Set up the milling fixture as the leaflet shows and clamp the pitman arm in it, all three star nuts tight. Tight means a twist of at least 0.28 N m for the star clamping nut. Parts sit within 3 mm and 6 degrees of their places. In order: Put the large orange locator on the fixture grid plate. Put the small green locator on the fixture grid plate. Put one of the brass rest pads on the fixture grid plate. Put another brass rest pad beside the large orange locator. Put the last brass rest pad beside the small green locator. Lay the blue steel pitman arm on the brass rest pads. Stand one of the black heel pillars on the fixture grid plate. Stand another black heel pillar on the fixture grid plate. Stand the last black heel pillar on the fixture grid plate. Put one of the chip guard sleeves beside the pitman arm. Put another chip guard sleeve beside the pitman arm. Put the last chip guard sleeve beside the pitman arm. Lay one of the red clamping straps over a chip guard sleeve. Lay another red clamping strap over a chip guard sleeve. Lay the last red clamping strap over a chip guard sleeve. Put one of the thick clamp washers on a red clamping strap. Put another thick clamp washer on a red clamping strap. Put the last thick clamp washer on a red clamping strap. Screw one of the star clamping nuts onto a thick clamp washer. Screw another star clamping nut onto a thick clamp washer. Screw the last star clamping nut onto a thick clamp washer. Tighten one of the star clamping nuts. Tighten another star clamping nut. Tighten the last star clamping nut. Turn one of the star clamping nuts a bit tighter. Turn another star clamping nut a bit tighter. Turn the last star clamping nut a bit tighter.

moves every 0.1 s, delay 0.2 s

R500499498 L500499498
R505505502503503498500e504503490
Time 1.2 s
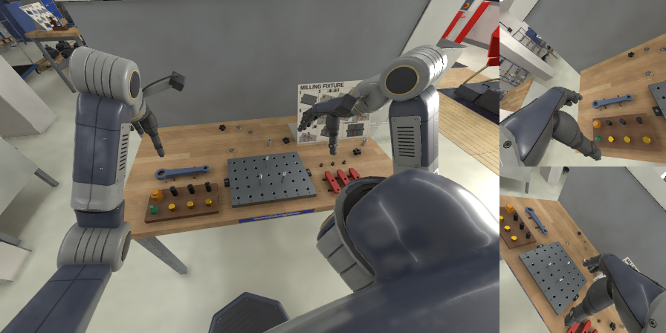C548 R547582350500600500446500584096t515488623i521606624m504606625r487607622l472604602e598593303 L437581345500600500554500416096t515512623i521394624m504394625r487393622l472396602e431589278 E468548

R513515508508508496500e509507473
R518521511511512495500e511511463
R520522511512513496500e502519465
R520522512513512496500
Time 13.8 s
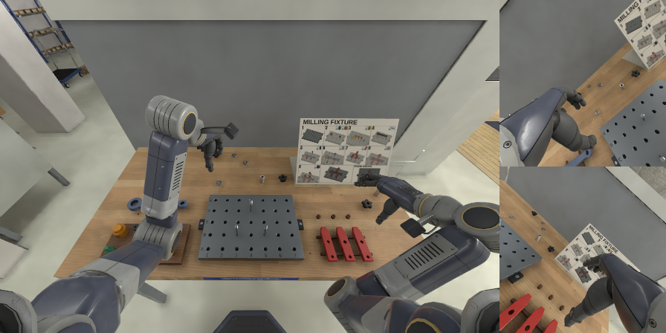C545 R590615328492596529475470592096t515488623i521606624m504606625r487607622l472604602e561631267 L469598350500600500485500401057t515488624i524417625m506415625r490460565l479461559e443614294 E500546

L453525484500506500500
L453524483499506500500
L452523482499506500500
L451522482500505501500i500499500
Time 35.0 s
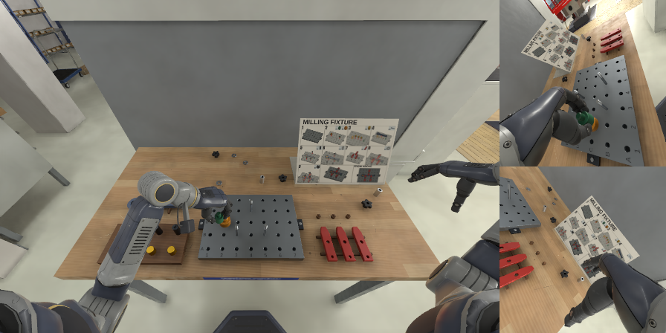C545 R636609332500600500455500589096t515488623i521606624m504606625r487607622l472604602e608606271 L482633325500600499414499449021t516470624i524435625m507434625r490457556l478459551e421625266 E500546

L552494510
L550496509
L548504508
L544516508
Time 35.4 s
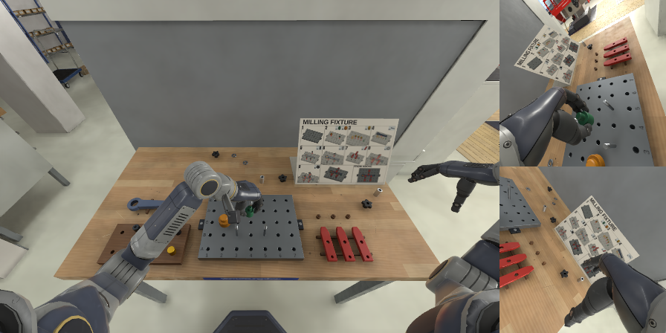C545 R636609332500600500455500589096t515488623i521606624m504606625r487607622l472604602e608606271 L506631329499600499414499449021t516470624i524435625m507434625r490457556l478459551e429619283 E500546

L535528508t502486496i498508497
L523538505e511505497
L512540502e504508491
L504535501
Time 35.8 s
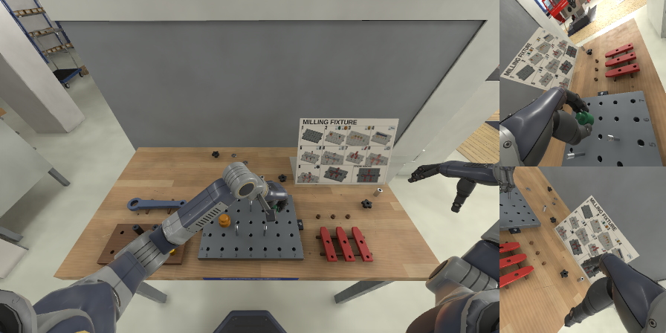C545 R635609332500600500455500589096t515488623i521606624m504606625r487607622l472604602e607606270 L524640333500600499414499449021t516470624i523435625m506434625r490457556l478459551e438619287 E500546

L500524500
L499511499
L498502500
L498499500
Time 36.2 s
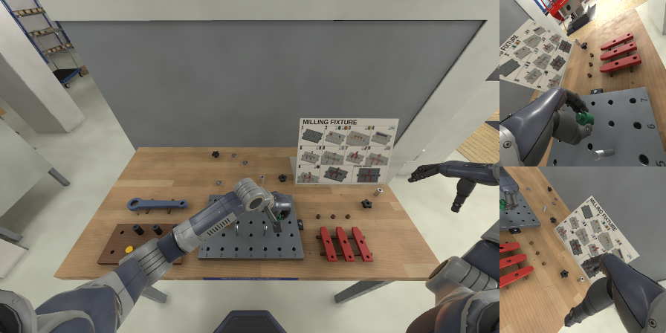C545 R635609332500600500455500589096t515488623i521606624m504606625r487607622l472604602e608606271 L527653333500600499414500449021t516470624i523434625m506435625r490457556l478459551e439622283 E500546

hold
R499499499
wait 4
L498498499
hold
Lt500485496i499508498
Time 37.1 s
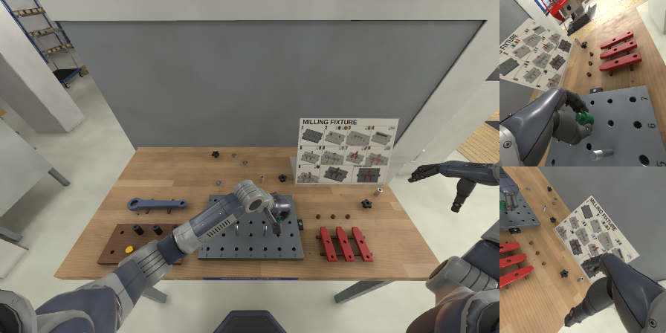C545 R635609332500600500455500589096t515488623i521606624m504606625r487607622l472604602e607606271 L526653333500600500414500449021t516470624i523434625m506435625r490457556l478459551e438622283 E500546

hold
hold
hold
hold
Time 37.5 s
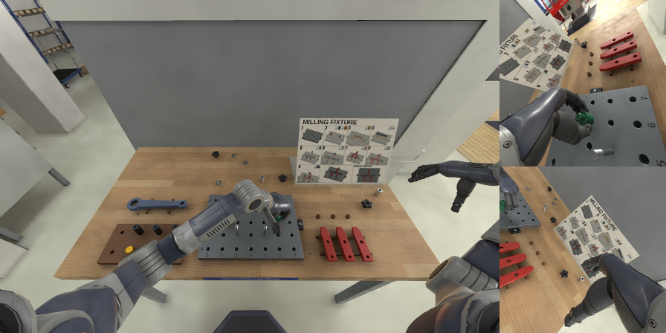C545 R635609332500600500455500589096t515488623i521606624m504606625r487607622l472604602e608606271 L526653333500600500414500449021t515470624i523434625m506434625r490457556l478459551e438622283 E500546

hold
L499500501500500498500
L500501502500500496500
L499502502
L499502501
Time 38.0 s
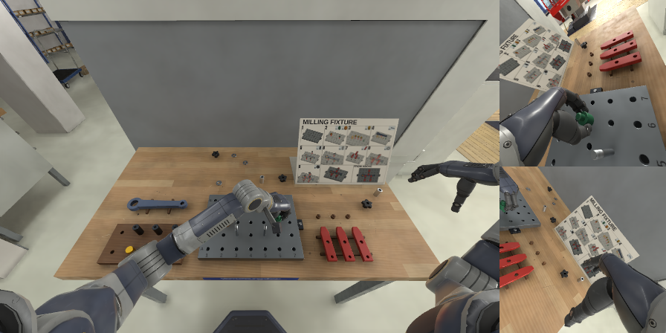C545 R635609332500600500455500589096t515488623i521606624m504606625r487607622l472604602e607606271 L526654334502600500414501449021t515470624i523435625m506434625r490457556l478459551e438622282 E500546

L499502500
L500502500
L500503500
L500503500
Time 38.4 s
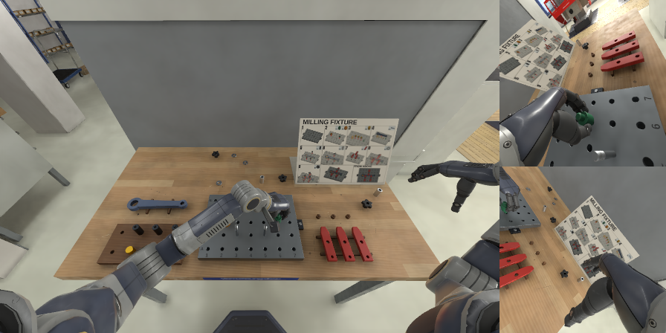C545 R635609332500600500455500589096t515488623i521606624m504606625r487607622l472604602e608606271 L527655335503600500414503449021t515470624i523435625m506434625r490457556l478459551e438622282 E500546

hold
L499502499
hold
hold
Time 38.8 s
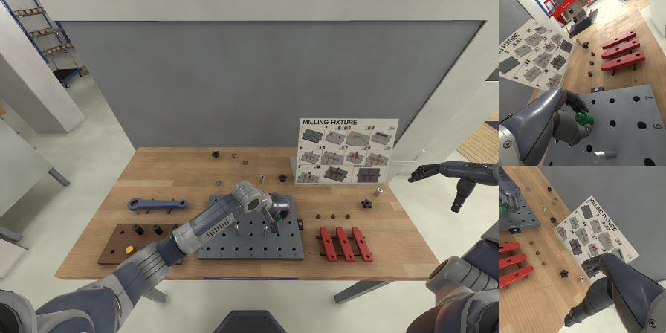C545 R636609332500600500455500589096t515488623i521606624m504606625r487607622l472604602e608606271 L527656335503600500414503449021t515470624i523435625m506434624r490457556l478459551e438622282 E500546

hold
hold
L499503499
L499507499t503485495
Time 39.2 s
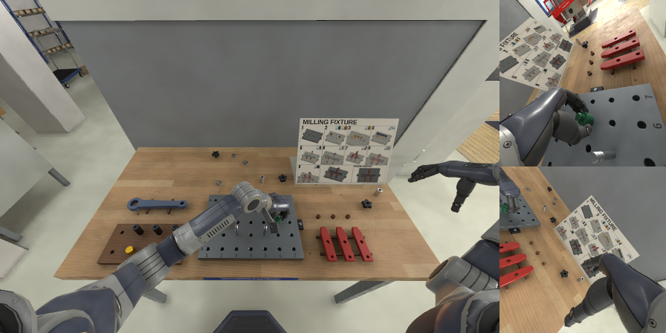C545 R636609332500600500455500589096t515488623i521606624m504606625r487607622l472604602e608606271 L527656335503600499414502449021t515470624i523435625m506434625r490457556l478459551e438623282 E500546

L499506499
hold
hold
hold
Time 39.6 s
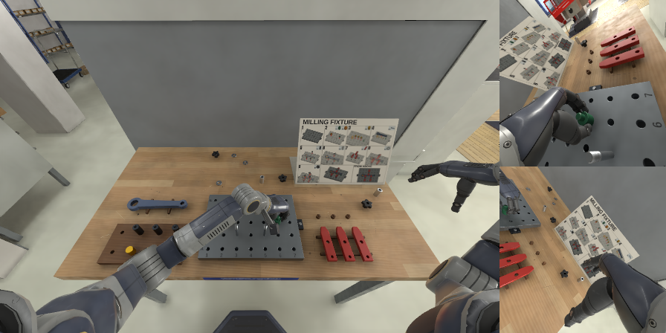C545 R636609332500600500455500589096t515488623i521606624m504606625r487607622l472604602e608606271 L527659335503600500414503449021t516470624i523435625m506435624r490457556l478459551e438623281 E500546

hold
L499499499t501492498i500504499m500503499
L499498499t499500500i500501500m500501500
Lt500501500i500498500m500498500
L499497499t500502500i500497500m500497500
L499496499t500503500i500496500m500496500
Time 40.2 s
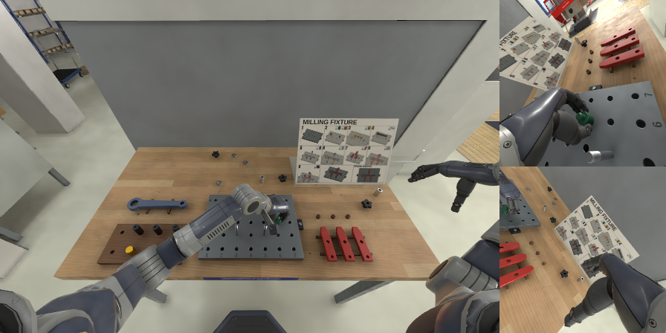C545 R635609332500600500455500589096t515488623i521606624m504606625r487607622l472604602e608606271 L527658335503600500414503449023t515472624i524434625m506434625r490457556l478459551e438623281 E500546

L499495499t500509500i500492500m500492500r500501502l500501502
L499487499t500509500r500503503l501503503
L499476499i500495500r500502506l500502505
L497463498500501500500r500501503l500501503
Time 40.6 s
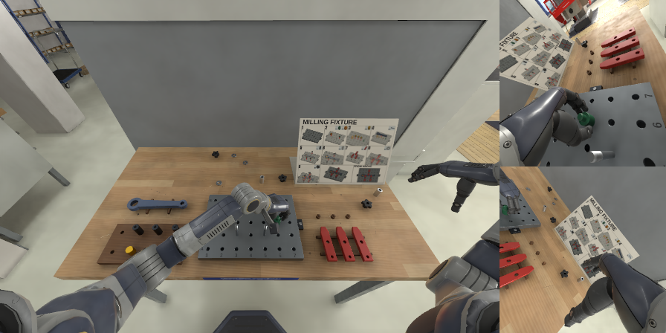C545 R635609332500600500455500589096t515488623i521606624m504606625r487607622l472604602e608606271 L527657335503600500414503449035t515478624i524428625m506427625r490458557l478459552e438623282 E500546

L492455495r500500502l500500502e495487517
L477462489500502500500m500499500r500500502l501500502
L463476483500503501500
L455489479500504501500r500500502
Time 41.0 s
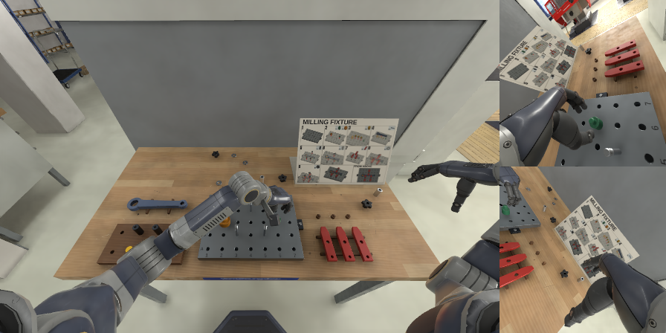C545 R635609332500600500455500589096t515488623i521606624m504606625r487607622l472604602e607606271 L524640334504600500414503450043t515482624i524425625m506425625r490460561l478461556e435619286 E500546

L453497476500504501500r500500502l500500502
L452502477499503500500r500500502
L451504479499503501500r500500502
L450505478499504501500r500500502e491513457
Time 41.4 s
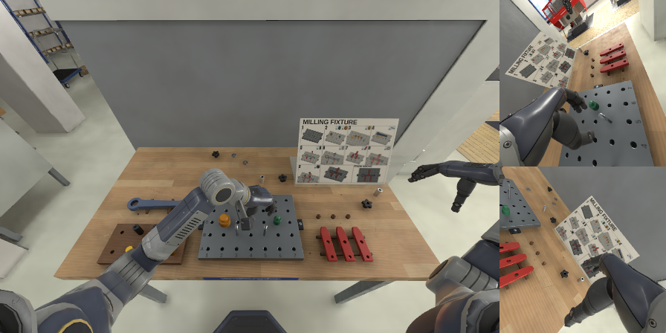C545 R636609332500600500455500589096t515488623i521606624m504606625r487607622l472604602e608606271 L505636325503600501411503454043t515482624i524425625m507424625r490460564l479461558e427626271 E500546

L450504478499504501500e498511456
L450504480500504501500e505510459
L451504482500504501500
L451506485499503501500
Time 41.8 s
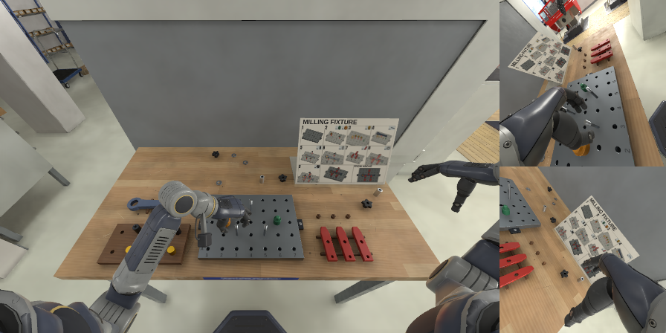C545 R636609332500600500455500589096t515488623i521606624m504606625r487607622l472604602e608606271 L484638316503600500409502458043t515482624i524425625m507424625r490460566l479461559e427631251 E500546

L449506487499503501500
L446505490499504501500
L444504492499504501500e486496493
L444504495500504501500e470490493
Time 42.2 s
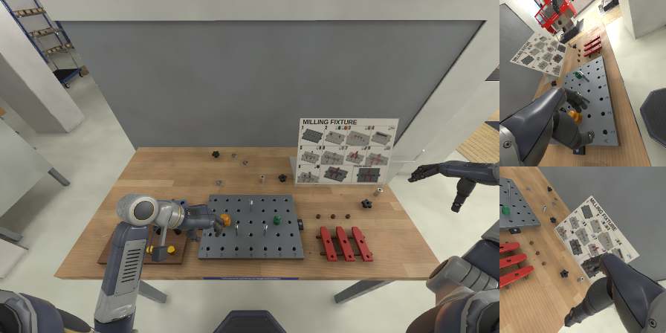C545 R636609332500600500455500589096t515488623i521606624m504606625r487607622l472604602e608606271 L462639310502600500407502463043t515482624i524425625m507424625r490460566l479461559e431633241 E500546

L445504496500503501500e458484491
L447503497499503501500e461484492
L450503498500503500500e471486497
L453506499500503500500e479488498
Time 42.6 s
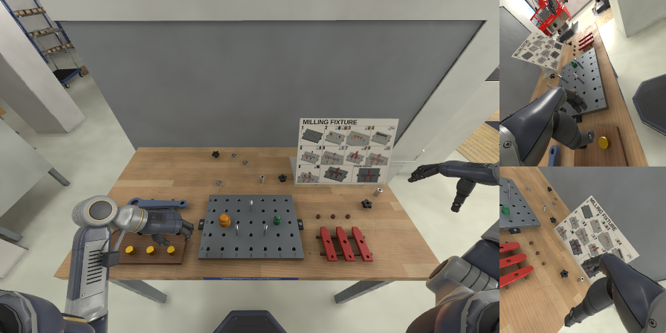C545 R636609332500600500455500589096t515488623i521606624m504606625r487607622l472604602e608606271 L439641308501600500405501468043t515482624i524425625m507424625r490460566l479461559e417628237 E500546

L458511498500503501500e484490498
L472519498500502501500
L486524498
L495516498
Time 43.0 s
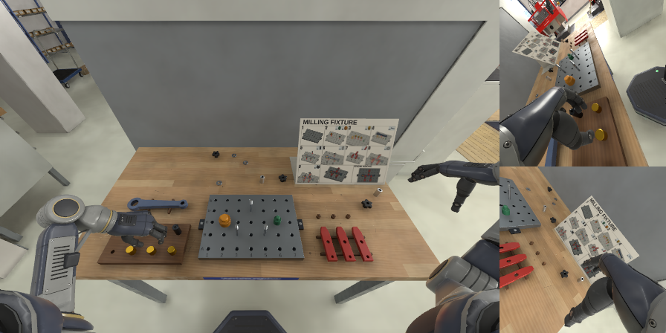C545 R636609332500600500455500589096t515488623i521606624m504606625r487607622l472604602e608606271 L420645307500600500404500472043t515482624i524425625m507424625r490460566l479461559e411624236 E500546

L499505499
hold
hold
L499500499500501500500
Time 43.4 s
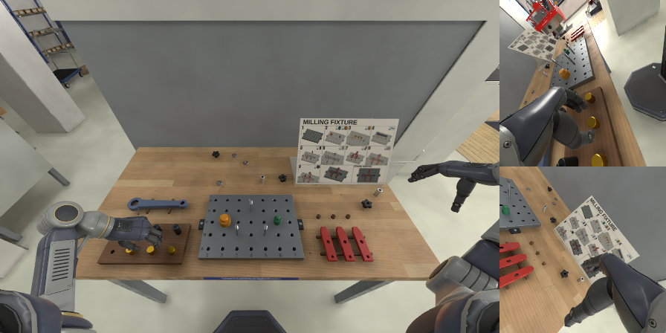C545 R636609332500600500455500589096t515488623i521606624m504606625r487607622l472604602e608606271 L418651307500600500404500472043t515482624i524425625m507424625r490460566l479461559e412625235 E500546

hold
L500499499500500500500
L500499499
hold
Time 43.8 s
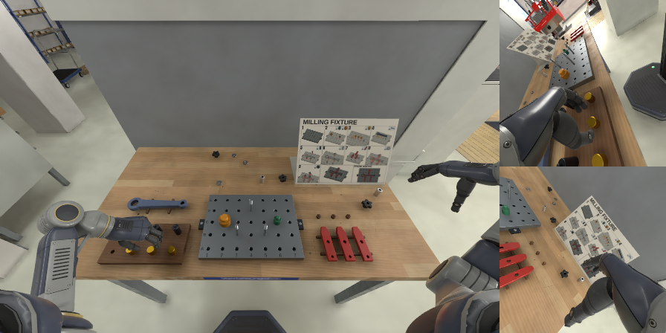C545 R636609332500600500455500589096t515488623i521606624m504606625r487607622l472604602e608606271 L418651307500600500404500473043t515482624i524425625m507424625r490460566l479461559e412625236 E500546

hold
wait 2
L499507499t500499500
L499513499t500494500i500502500m500502500r500500499
L499514499t500497500r500501500
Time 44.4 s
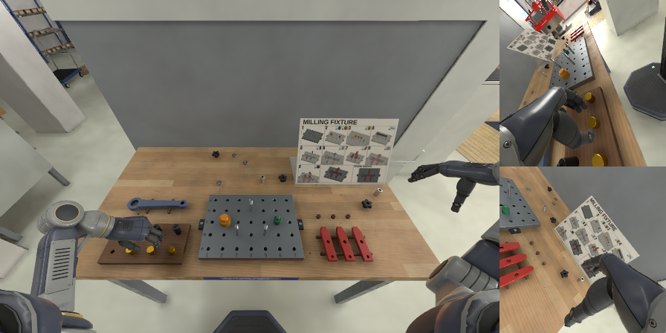C545 R636609332500600500455500589096t515488623i521606624m504606625r487607622l472604602e608606271 L418651307500600500404500473043t515482624i524425625m507424625r490460566l479461559e412625235 E500546

L499513499t500497500r500500499
L500512499t500491499i500505500m500504500r500500498l500499498
L500510499t500499500i500501500m500500501r500499500l501500500
Lt500493499i500504500m500503500r500500499l500500499
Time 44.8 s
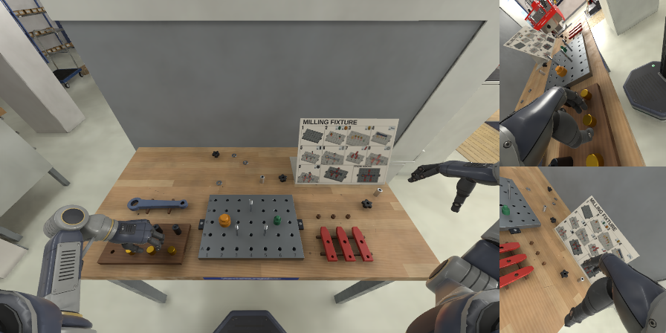C545 R636609332500600500455500589096t515488623i521606624m504606625r487607622l472604602e608606271 L417657307500600500404500473037t515478624i524427625m506426625r490460566l479461559e415626235 E500546

L500502499t500505500i500499500m500500501r500500501l500500501
L500500499t500504501l500500501
Lm500499500r500500501
Lt500498501i500504501m500505500
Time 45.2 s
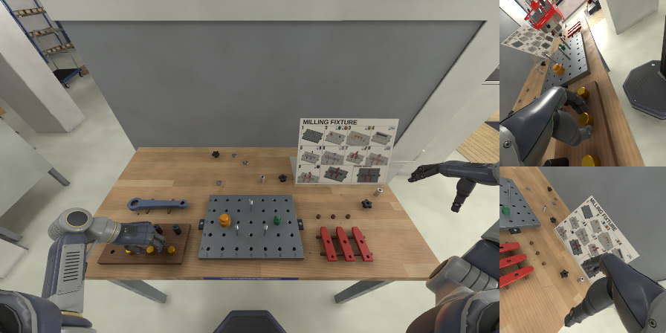C545 R636609332500600500455500589096t515488623i521606624m504606625r487607622l472604602e608606271 L418659307500600500404500473032t515475624i524429625m506428625r490460565l478461559e415627235 E500546

Lt500495500i500510500m500508499
Lt500494500i500507500m500505500
Lt500494500i500506500m500505500
Lt500495500m500505500
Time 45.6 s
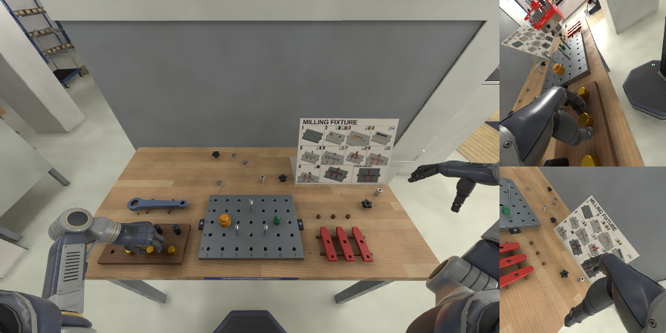C545 R636609332500600500455500589096t515488623i521606624m504606625r487607622l472604602e608606271 L417659307500600500404500473026t515475625i524435626m507433625r490460566l479461559e415627235 E500546

Lt500499500i500501500m500501500
Lt500493498i499503499m500502499r500500499l500500499
Lt501487496i499506498m499504498r500500497l501500497
Lt501485495i499508497m499506497
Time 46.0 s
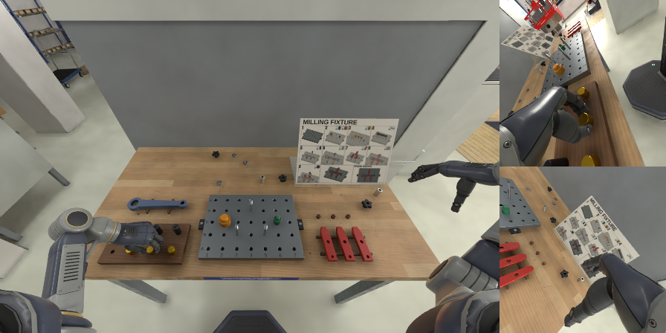C545 R636609332500600500455500589096t515488623i521606624m504606625r487607622l472604602e608606271 L417659307500600500404500473020t515472625i524437626m507436625r490460566l479461559e415627235 E500546

Li499509497r500500497l501499497
Lt501485495i498511496m500507497r500500497l501500497
Li498511497l500500498
Lr500500497l500500498
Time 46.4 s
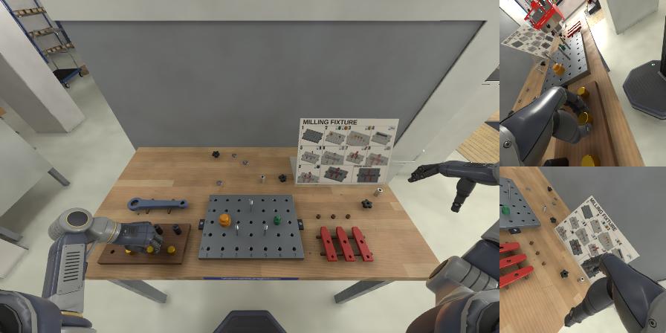C545 R636609332500600500455500589096t515488623i521606624m504606625r487607622l472604602e608606271 L417659307500600500404500473016t515469624i524437625m506438624r490460562l479461556e415627235 E500546

Lt502485495m500506498l500500498
L499495500r500499497l500499498
L499489500
L499485499
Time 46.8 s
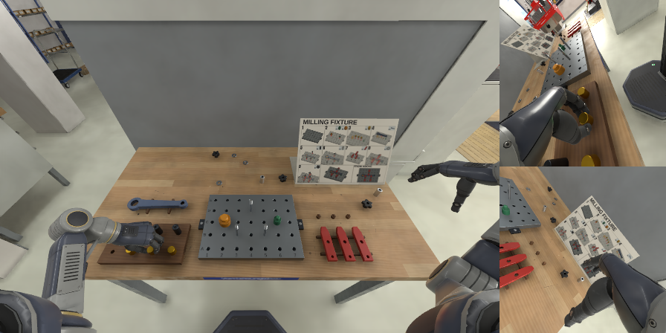C545 R636609332500600500455500589096t515488623i521606624m504606625r487607622l472604602e608606271 L418659307500600500404500473016t515469624i524438626m506438624r491460559l479461553e415627235 E500546

L501483498r499499498l500499499
L507481500500502500500
L515481503500505500500
L528485508500508500500r500498499l500499499e490495511
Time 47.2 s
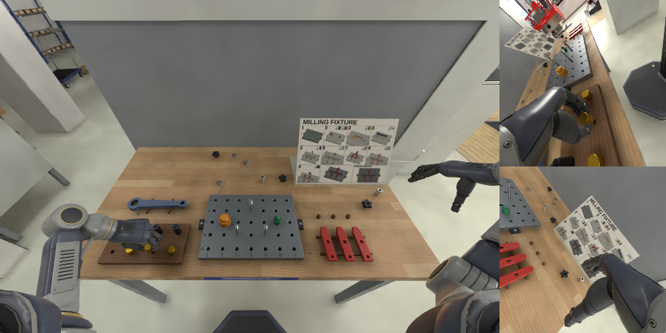C545 R636609332500600500455500589096t515488623i521606624m504606625r487607622l472604602e608606271 L418653307500600500404500473016t515469624i524438626m506438624r490459557l479459552e413626236 E500546

L539490512500510500500e485491513
L544490514500511500500e485490520
L546488516501512499500e489492529
L548489517501512499500e494493535
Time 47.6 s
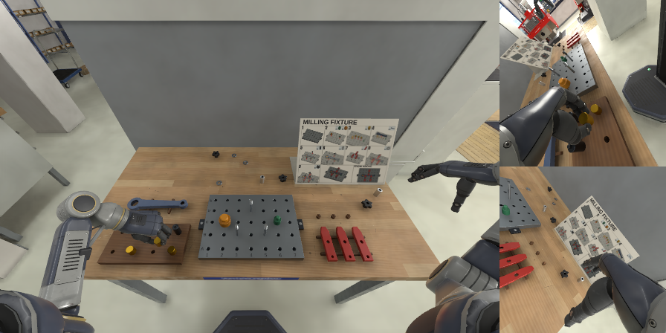C545 R636609332500600500455500589096t515488623i521606624m504606625r487607622l472604602e608606271 L431647311499600499401499486016t515469624i524438626m506438624r490457556l478458551e407622243 E500546

L548492516500511499500e498492538
L548491516500511500500
L549489516501512500500
L550489515501512499500
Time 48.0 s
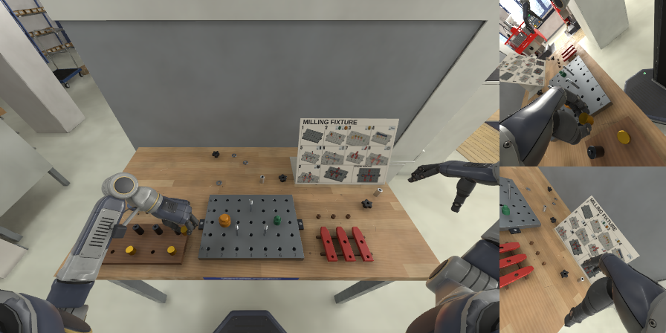C545 R636609332500600500455500589096t515488623i521606624m504606625r487607622l472604602e608606271 L452643319500600499400500504016t515469624i524438626m506438624r490457556l478458551e405618259 E500546

L550491514500512499500
L549492513500512499500
L549493513501512499500e520482543
L548498514501511499500
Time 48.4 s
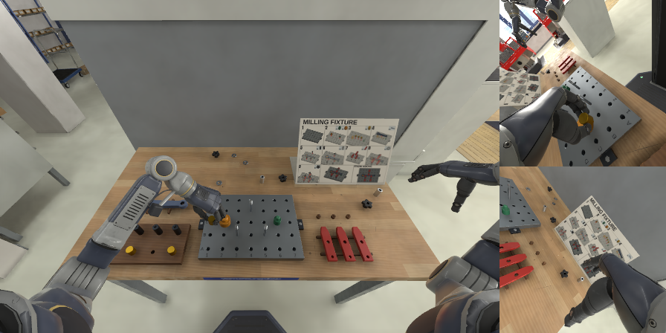C545 R636609332500600500455500589096t515488623i521606624m504606625r487607622l472604602e608606271 L475638326500600499403500523016t515469624i524438626m506438624r490457556l478458551e411612279 E500546

L545505515501511499500
L536518513501511500500
L524529508501510500500
L511532504501507499500
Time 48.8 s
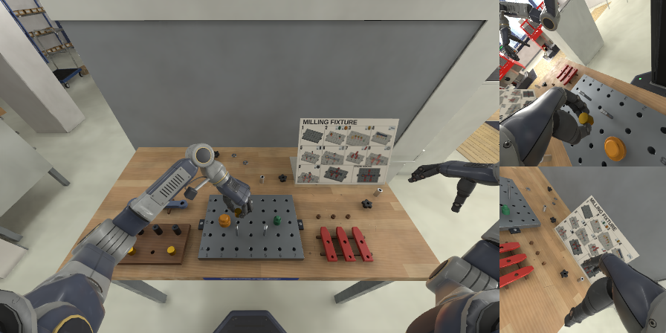C545 R636609332500600500455500589096t515488623i521606624m504606625r487607622l472604602e608606270 L495639333500600500408500539016t515469624i524438626m506438624r490457556l478458551e423606294 E500546

L502527500500505499500
L499515499
hold
L499500499t503485496i498511496
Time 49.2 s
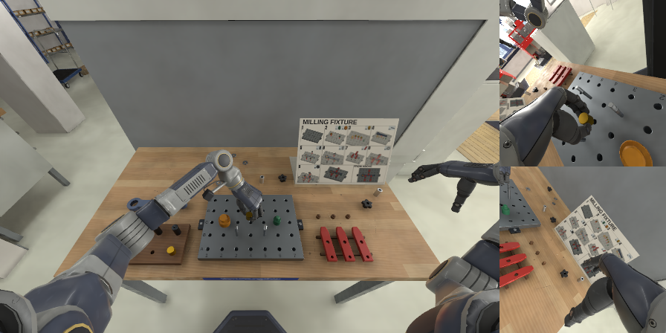C545 R635609332500600500455500589096t515488623i521606624m504606625r487607622l472604602e608606270 L500652335500600499413500548016t515469624i524438626m506438624r490457556l478458551e428608295 E500546

hold
hold
hold
Lm500504499
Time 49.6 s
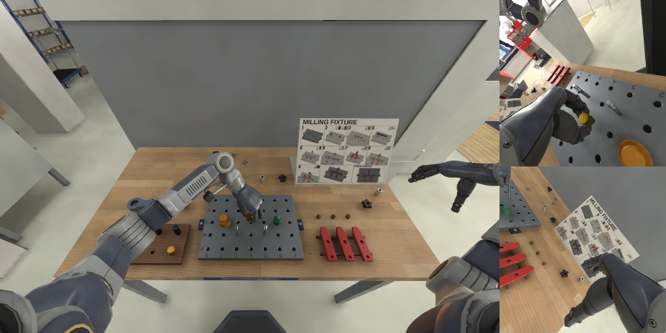C545 R636609332500600500455500589096t515488623i521606624m504606625r487607622l472604602e608606270 L500652335500600500413500548016t515469624i524438625m506439624r490457556l478458551e428608295 E500546

hold
Lt502486496i498510497
hold
Lt502488497m500504499
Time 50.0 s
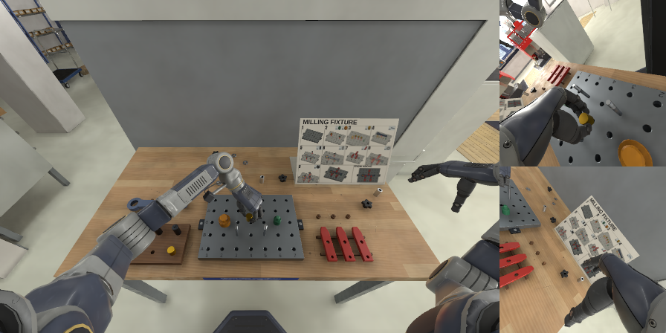C545 R636609332500600500455500589096t515488623i521606624m504606625r487607622l472604602e608606270 L500652335500600500412500548016t515469624i524438625m506438625r490457556l478458551e428608295 E500546

Li498509497m500503499
Lt502489497
Lt502489497i499508497m500502499
Lt501490498
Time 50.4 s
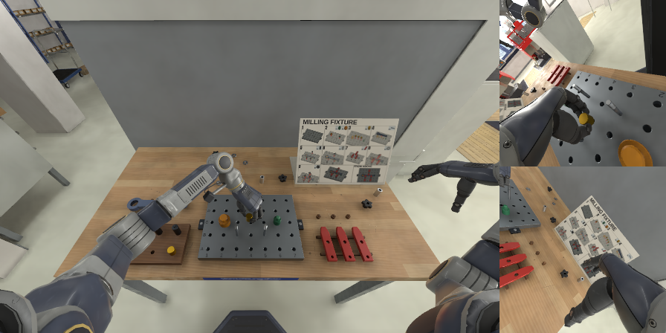C545 R636609332500600500455500589096t515488623i521606624m504606625r487607622l472604602e608606270 L500652335500600500412500548017t515470624i523438626m506439625r490457556l478458551e428608295 E500546

hold
Lt501490497
hold
Lt502491497i498507498
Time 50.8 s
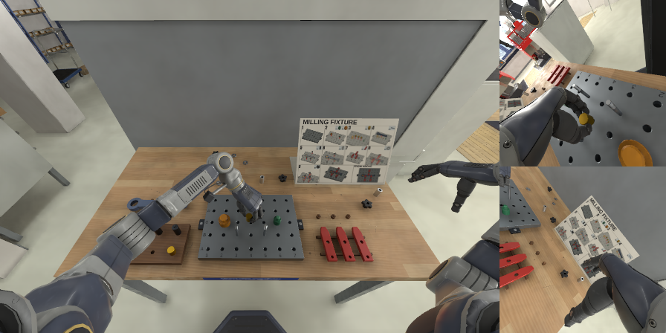C545 R636609332500600500455500589096t515488623i521606624m504606625r487607622l472604602e608606270 L500652335500600500412500548017t515470625i524438625m506438625r490457556l478458551e428608295 E500546

Lt502490497
L501502499t502487497i498509498m500503499
L503504499501500499500t502485496i498510497m500504498
L502503498
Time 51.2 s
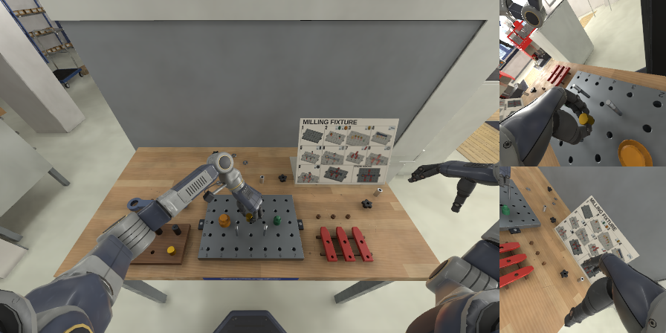C545 R636609332500600500455500589096t515488623i521606624m504606625r487607622l472604602e608606270 L500652335500600500412500548017t515470624i523438625m506438625r490457556l478458551e428608295 E500546

L501502498t502487496
L500503499t501488497i499509497m501503499
L500504499t501489497m501502499
L500504498
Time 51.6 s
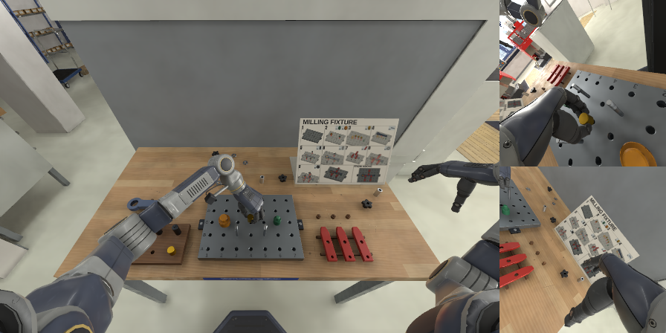C545 R636609332500600500455500589096t515488623i521606624m504606625r487607622l472604602e608606271 L502654335501600500412501548016t515470624i523438626m506439624r490457556l478458551e429609295 E500546

L500503498t501490497i499508497
L499502498
hold
Lt502488497i498508497
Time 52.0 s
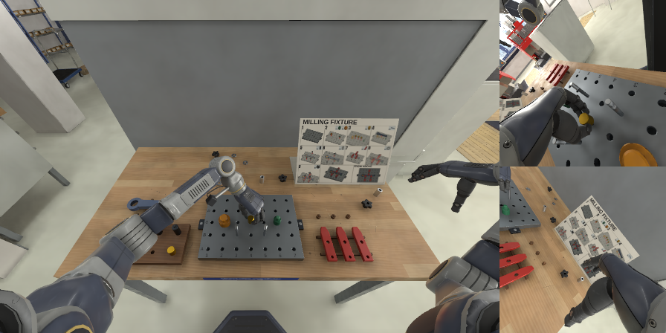C545 R636609332500600500455500589096t515488623i521606624m504606625r487607622l472604602e608606270 L502656335501600500412500548017t515470624i524438625m507438625r490457556l478458551e429610294 E500546

Lt503486496i498509497m500504499
Lt503484496i498510497
L499503499
L499507499
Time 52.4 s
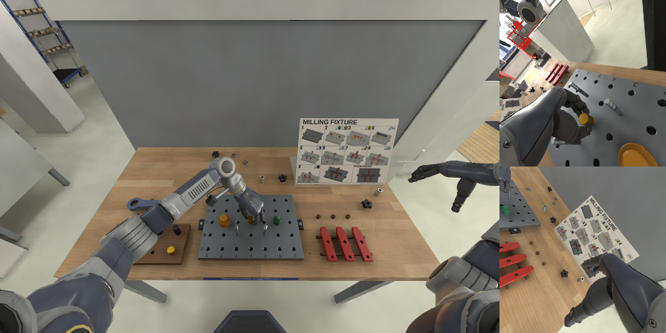C545 R636609332500600500455500589096t515488623i521606624m504606625r487607622l472604602e608606270 L502656335501600500412501548017t515470624i524438625m507438625r490457556l478458551e429610294 E500546

L500506499t502487496
Lt502489497i498509497m500503499
L499499498t502491497i498507497m500502499
Lt502492498i499507498m500501500
